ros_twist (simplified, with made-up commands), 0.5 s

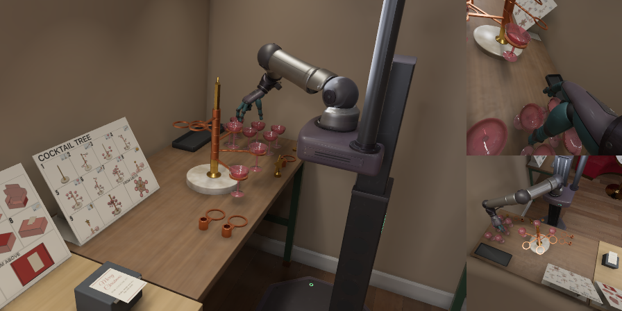R 516 -379 162, -1 2 -100, 71 71 0, 94, tips 15 -8 124, 24 102 126, 6 102 125, -10 41 66, -22 39 60. Base. Camera -151 1326 775, 37 -84 -41, -90 -42 6

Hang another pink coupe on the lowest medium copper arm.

twist: {linear: {x: 0.002, y: -0.004, z: -0.044}, angular: {x: -0.01, y: -0.01, z: 0.00}}
gripper: {position: 0.094}
thumb: {thumb_x: 0.000, thumb_y: 0.000, thumb_z: 0.000}
index: {index_x: 0.000, index_y: 0.000, index_z: 0.000}
middle: {middle_x: 0.000, middle_y: 0.000, middle_z: 0.000}
ring: {ring_x: 0.000, ring_y: 0.000, ring_z: 0.000}
little: {little_x: 0.000, little_y: 0.000, little_z: 0.000}
cmd_vel: {linear: {x: 0.000, y: 0.000}, angular: {z: 0.000}}
